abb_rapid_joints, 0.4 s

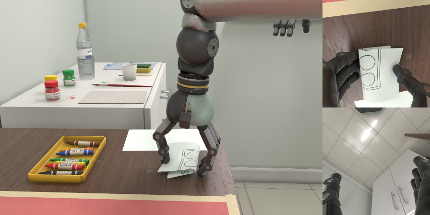R joints 132 -8 -121 69 -72 52 73, 557 51 1006, 0 0 -100, 0 100 0, 126, tips 0 -75 145, 23 74 147, 0 74 147, -23 74 147. L joints 97 82 -98 78 -84 -2 -61, 451 647 785, 8 5 -100, 83 55 10, 60, tips 0 39 145, 23 -39 147, 0 -38 147, -23 -39 146. Torso joints 585. Camera 13 1084 1088, 73 -62 -29, -65 -76 -1
T_ROB_R: MoveAbsJ [132.4,-7.7,-121.5,68.9,-71.8,52.1,73.0], vmax, fine, tool0;
T_ROB_R: g_MoveTo 126.1;
T_ROB_R: Set_thumb [0.0,-75.3,145.1];
T_ROB_R: Set_index [23.0,73.6,146.7];
T_ROB_R: Set_middle [0.0,73.6,146.7];
T_ROB_R: Set_ring [-23.0,73.6,146.7];
T_ROB_L: MoveAbsJ [96.5,82.5,-98.0,77.9,-83.7,-1.7,-60.9], vmax, fine, tool0;
T_ROB_L: g_MoveTo 59.9;
T_ROB_L: Set_thumb [0.0,39.5,145.0];
T_ROB_L: Set_index [23.0,-38.6,146.9];
T_ROB_L: Set_middle [0.0,-38.1,146.7];
T_ROB_L: Set_ring [-23.0,-38.7,146.5];
Set_torso [584.8];

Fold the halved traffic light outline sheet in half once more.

T_ROB_R: MoveAbsJ [132.4,-7.7,-121.5,69.0,-71.7,52.1,73.1], vmax, fine, tool0;
T_ROB_L: MoveAbsJ [112.5,79.3,-118.5,74.9,-84.1,4.5,-60.9], vmax, fine, tool0;
T_ROB_L: g_MoveTo 60.7;
T_ROB_L: Set_thumb [0.0,40.1,145.0];
T_ROB_L: Set_index [23.0,-38.8,146.8];
T_ROB_L: Set_middle [0.0,-37.7,146.9];
T_ROB_L: Set_ring [-23.0,-38.9,146.3];
